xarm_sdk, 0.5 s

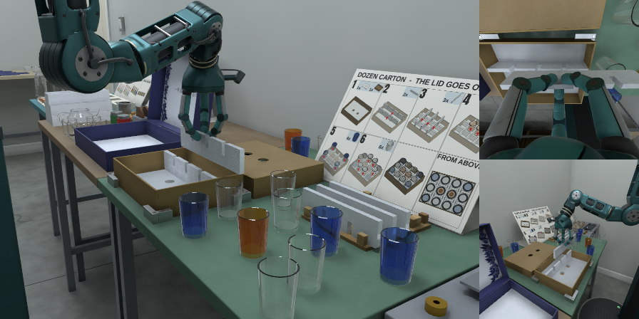R 393 53 143, -2 0 -100, -69 -73 1, 10, tips 0 -12 151, 11 6 151, -13 8 152. Base. Camera -238 -671 363, 69 67 -28, 70 -72 0
arm.set_servo_cartesian([393.1, 53.3, 142.6, 179.3, 0.7, -43.4])
arm.set_gripper_position(60)
arm.move_thumb(0.0, -12.2, 151.2)
arm.move_index(11.0, 6.3, 151.0)
arm.move_middle(-13.5, 7.8, 151.8)
base.move(0.0, 0.0, 0.0)

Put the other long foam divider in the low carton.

arm.set_servo_cartesian([353.8, 127.4, 133.8, 179.4, 1.2, -43.4])
arm.set_gripper_position(0)
arm.move_thumb(-1.0, -9.3, 150.0)
arm.move_index(5.8, 8.2, 149.4)
arm.move_middle(-2.5, 0.8, 145.8)
